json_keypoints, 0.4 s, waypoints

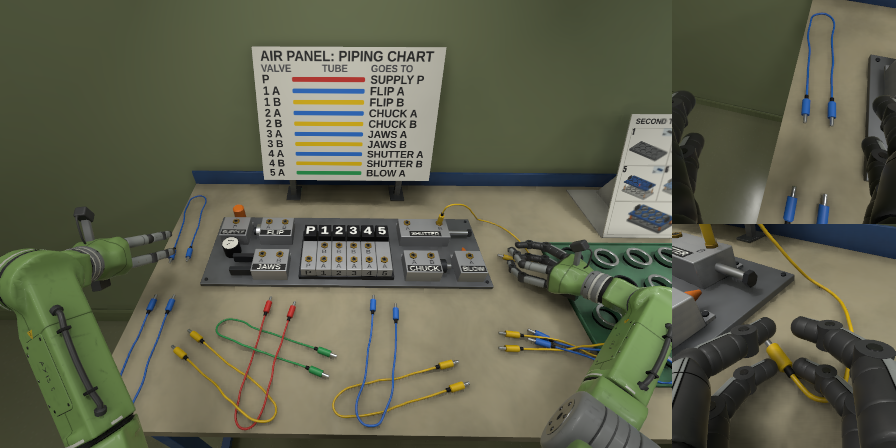R 600 -427 27, 78 52 -36, 56 -83 0, 10, tips 18 -13 146, 18 13 146, -18 14 147, -18 -13 147. L 540 419 120, 75 15 -64, 20 -98 0, 126, tips 18 74 147, 18 -74 147, -18 -74 147, -18 74 147. Base. Head 0 46. Camera 113 0 632, 70 0 -72, 0 -100 0
{"right": {"points": [506.5, -489.3, 69.8, 591.4, -414.5, 26.9, 608.1, -439.6, 27.0], "thumb": [18.4, -13.0, 146.0], "index": [18.4, 13.2, 146.0], "middle": [-18.4, 14.5, 146.8], "ring": [-18.4, -13.3, 146.5]}, "left": {"points": [450.0, 400.7, 197.8, 554.4, 347.5, 120.2, 525.5, 490.7, 120.7], "thumb": [18.4, 73.9, 146.6], "index": [18.4, -74.0, 146.6], "middle": [-18.4, -74.0, 146.6], "ring": [-18.4, 74.0, 146.6]}, "base": [0.0, 0.0, 0.000], "head": [0.000, 0.798]}

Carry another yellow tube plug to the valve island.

{"right": {"points": [505.8, -489.0, 68.1, 593.6, -418.2, 25.6, 605.3, -436.1, 25.6], "thumb": [18.4, -9.4, 145.2], "index": [18.4, 7.7, 144.3], "middle": [-18.4, 8.4, 144.1], "ring": [-18.4, -5.7, 144.3]}, "left": {"points": [449.4, 400.7, 198.1, 553.8, 347.6, 120.5, 524.8, 490.8, 121.0], "thumb": [18.4, 74.0, 146.6], "index": [18.4, -74.1, 146.5], "middle": [-18.4, -74.1, 146.5], "ring": [-18.4, 74.1, 146.5]}, "base": [0.2, 0.0, 0.000], "head": [-0.004, 0.799]}
